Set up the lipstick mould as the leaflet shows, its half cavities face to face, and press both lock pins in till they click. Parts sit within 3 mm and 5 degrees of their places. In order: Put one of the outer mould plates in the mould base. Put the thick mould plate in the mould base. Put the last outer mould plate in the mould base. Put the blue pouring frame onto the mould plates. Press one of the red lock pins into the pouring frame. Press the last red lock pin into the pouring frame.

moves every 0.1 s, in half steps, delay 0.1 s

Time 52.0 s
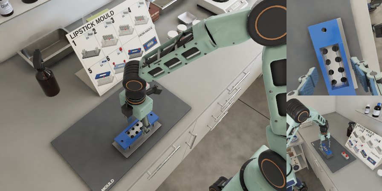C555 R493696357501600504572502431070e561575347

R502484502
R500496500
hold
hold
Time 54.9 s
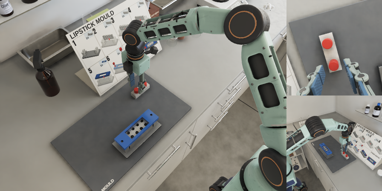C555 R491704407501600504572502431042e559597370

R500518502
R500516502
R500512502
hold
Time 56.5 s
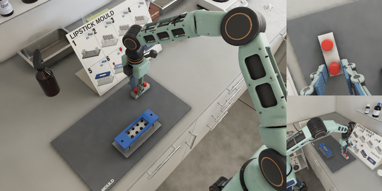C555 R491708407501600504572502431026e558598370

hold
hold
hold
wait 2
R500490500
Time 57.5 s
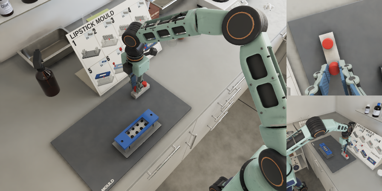C555 R491703407501600504572502431020e559595369

R502442498
R501444494
R500450484
R495464466
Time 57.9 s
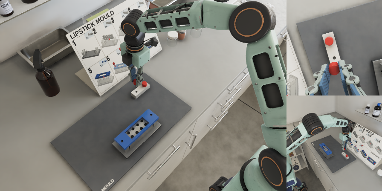C555 R491689405501600504572502431020e561590365

R490478451
R488490442
R488496442
R490500443e501486484
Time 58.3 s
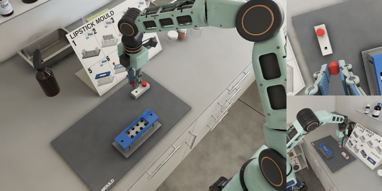C555 R489686394501600505572502431020e561584359

R490500441
R490500441
R490500443
R490500443
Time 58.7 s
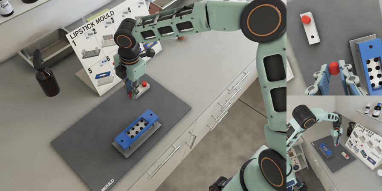C555 R487686382501600504572502431020e561581355

R488500444
R488500442
R488500442
R490498443
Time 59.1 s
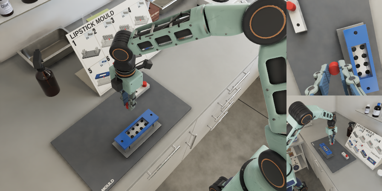C555 R484686369501600505572502431020e559578350

R490498445
R490500445
R488500442
R488500440
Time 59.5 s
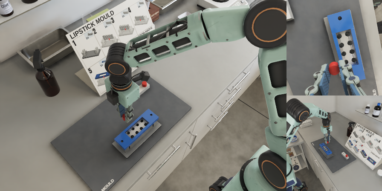C555 R482686355501600504572502431020e557575345

R490500443
R495506450
R495510456
R495516474
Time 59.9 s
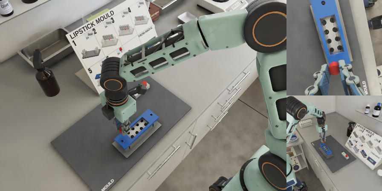C555 R480687344501600505572502431020e554574342

R498520491
R500516500
hold
hold
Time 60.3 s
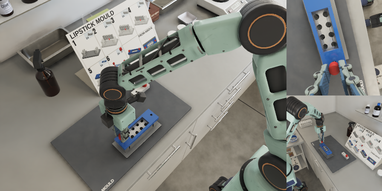C555 R480690342501600504572502431020e553575342

hold
R500502500
R498504500
R498506500
R498504500
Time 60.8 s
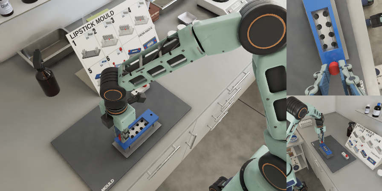C555 R479691342501600504572502431020e552576342

hold
R500500500
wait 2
R500502500
R498502498
R498504498
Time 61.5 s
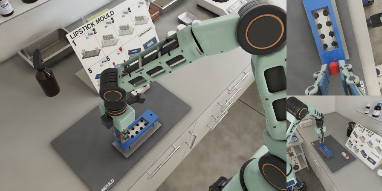C555 R479691342501600504572502431020e552576342

R500504500
R502506500
hold
R498504500
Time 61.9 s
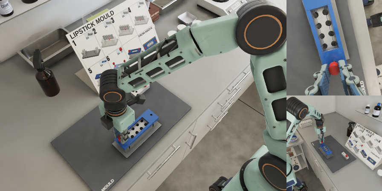C555 R479692342501600504572502431020e552576343

hold
hold
R500500500
hold
hold
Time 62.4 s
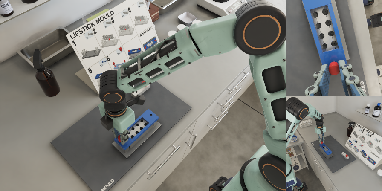C555 R479693342501600504572502431020e551576343

R500502500
R500504500
R500506500
R500506500
R500508500
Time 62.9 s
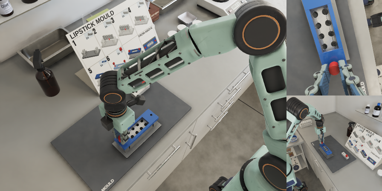C555 R479693342501600504572502431020e551577343

R500510500
R500510500
R500508500
hold
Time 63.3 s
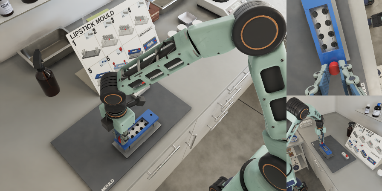C555 R479694342501600504572502431020e550577343

hold
R500506500
R500508500
R500510500
R500512500
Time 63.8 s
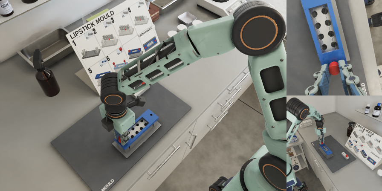C555 R479695342501600504572502431020e550577343

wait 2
R500510500
R500512500
R500516500
R500518500
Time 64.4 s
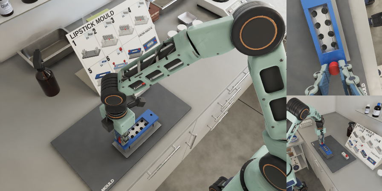C555 R479696342501600504572502431020e550578344

R498518500
R498518500e496510509
R498516500e496508509
R498518500
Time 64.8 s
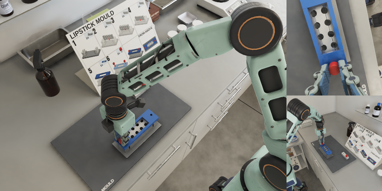C555 R479697342501600504572502431020e550578345

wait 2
R500516500
R500514500
R498512500
R498508500
hold
R498506500
hold
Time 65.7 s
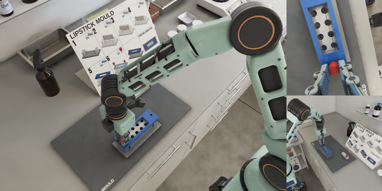C555 R479697342501600504572502431020e550578345

hold
hold
R500504500
R500502500
R500498500
hold
R500496500
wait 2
R500498500
R500500500
R500504500
R498510500
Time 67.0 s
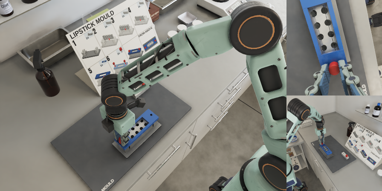C555 R479697342501600504572502431020e550578345

R498514500
R500520500
R500522500
R500524500
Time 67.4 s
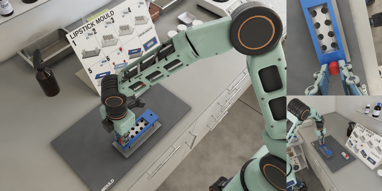C555 R479697342501600504572502431020e549578345

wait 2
R500522500
R500518500
R500514500
R500510500
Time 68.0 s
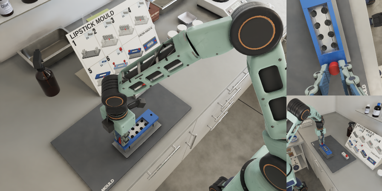C555 R479697342501600504572502431020e550578344

R498506500
R498500500
R498498500
R498496498
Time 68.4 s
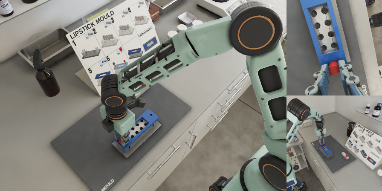C555 R479697342501600504572502431020e550578344

hold
hold
R500496500500500500517
hold
hold
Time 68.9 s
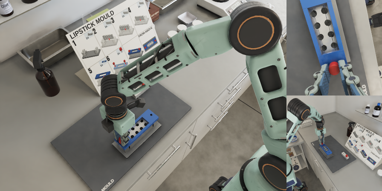C555 R479696342501600504572502431032e550578344

hold
hold
hold
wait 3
R500486498
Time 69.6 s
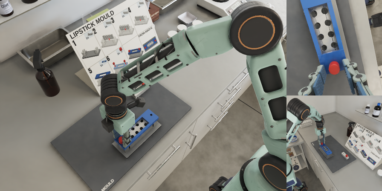C555 R479696342501600504572502431037e550578344

R502470500
R504458511
R507456526
R514474548
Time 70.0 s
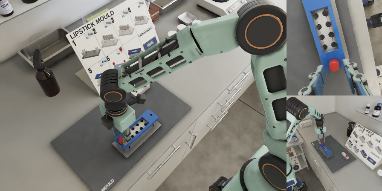C555 R480689344501600504572502431037e554575343

R522494570
R523504583
R522504585
R521504582
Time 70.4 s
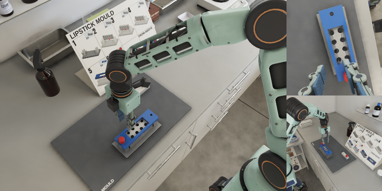C555 R484687359501600504572502431037e559576348

R519502580e519516533
R520504578
R521504580
R522504578
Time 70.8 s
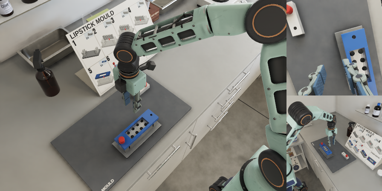C555 R490688380501600504572502431037e562580355

R522506578
R522506578
R522502576
R522502576
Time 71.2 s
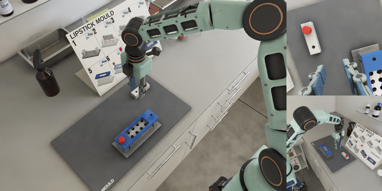C555 R494689397501600504572502431037e565585361

R522504576
R522510576
R518520565
R511538543
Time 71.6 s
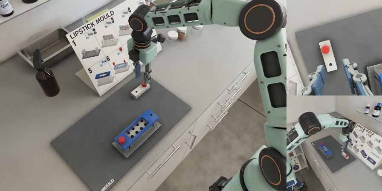C555 R499691413501600504572501431037e566591368

R505554524
R501550506
R498534500e502514511
R498516500
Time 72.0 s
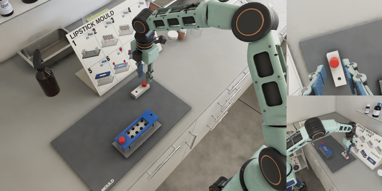C555 R500701416502600504572502431037e565597371

hold
hold
R500498498
hold
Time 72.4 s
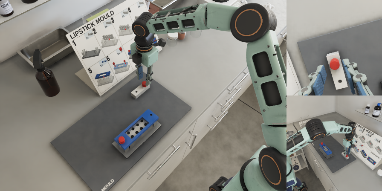C555 R500702416501600504572502431037e565597372

R500504500
R500508500
R500514500
R500516500
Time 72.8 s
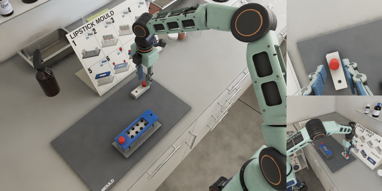C555 R500704416501600504572502431037e565597372

R500518500
R500518500
R500514500
R500510500
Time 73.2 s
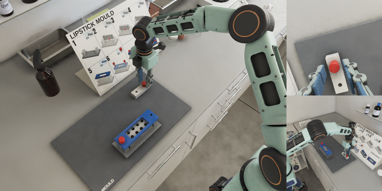C555 R500707416502600504572502431037e564599373

hold
hold
hold
R500500500500500500463
hold
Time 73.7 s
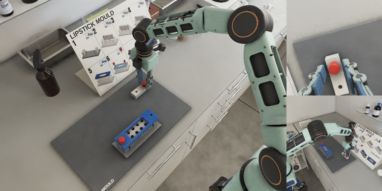C555 R500708416501600504572502431037e564599373

hold
hold
hold
hold
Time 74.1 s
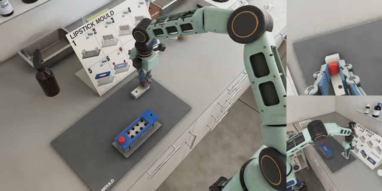C555 R500708416501600504572502431020e564599373

hold
hold
R500488500
R500476500
R500464500
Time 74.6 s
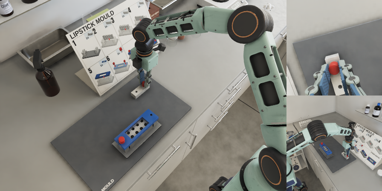C555 R500706416501600504572502431020e564598372

R500456500
R500448500
R500444498
R502446490
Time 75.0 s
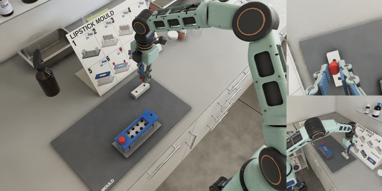C555 R500696416501600504572502431020e566593369

R502450480
R506462464
R508480453
R508492444
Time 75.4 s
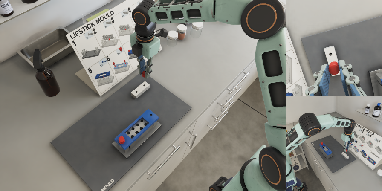C555 R501686408501600505572502431020e568586364

R508498442
R508500442
R506498442e515478477
R507500440
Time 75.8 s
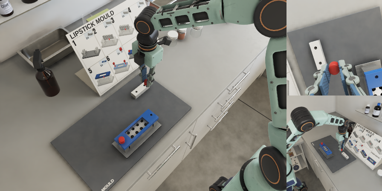C555 R503686395501600505572502431020e571580357

R511500441
R511500441
R510500443
R508500444
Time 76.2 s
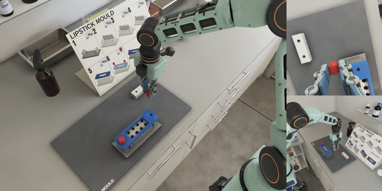C555 R505686384501600505572502431020e573574351

R506500442
R505506448
R505514458
R503520476
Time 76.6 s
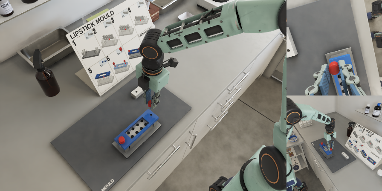C555 R506687371501600505572502431020e573570345

R500522492
R500514500
hold
hold
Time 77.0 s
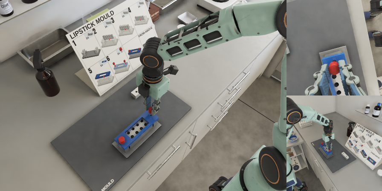C555 R506690370502600504572502431020e573571346

R500500500
hold
R500502500
R500504500
R500506500
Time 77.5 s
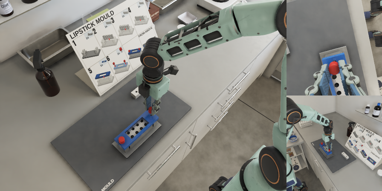C555 R506691370502600504572502431020e572571346

R498506500
R498506500
R500508500
hold
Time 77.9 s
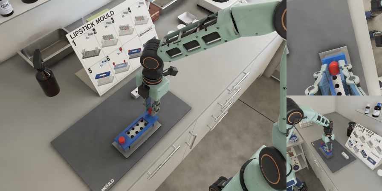C555 R506692370501600504572502431020e572572347

R500504500
R500502498
hold
hold
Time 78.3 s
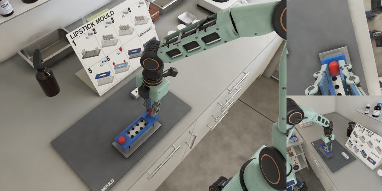C555 R506693370501600504572502431020e572572347

R500500500
hold
R500502500
R500504500
R500508500
R500510500
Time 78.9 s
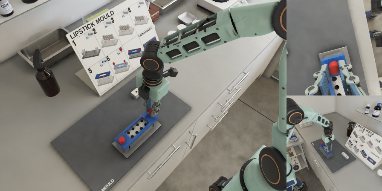C555 R506693370502600504572502431020e571572348

R500512500
R500512500
R500510500
R500508500
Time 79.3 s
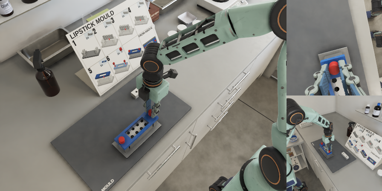C555 R506695370501600504572502431020e571573348

R500508500
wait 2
R500508500
R500510500
R498512500
R500514500
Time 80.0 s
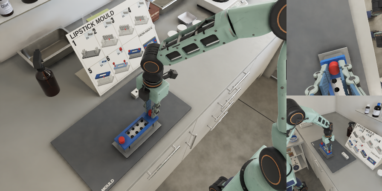C555 R506695370502600504572502431020e570573349

R500516500
hold
hold
hold
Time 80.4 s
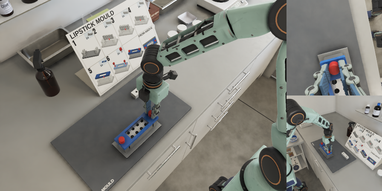C555 R506696370501600504572502431020e570573349

R500510500
R498512500
R498514498
R498518498
R498522498
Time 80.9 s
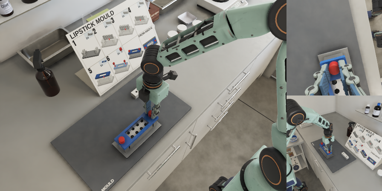C555 R506697370501600505572502431020e570574349

R498524500
R498526500
hold
hold
R498522500
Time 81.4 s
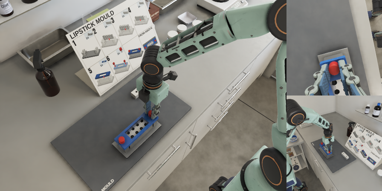C555 R506697370502600505572502431020e570574349

R498518500
R498514500
R498508500
R500504500
R500498500
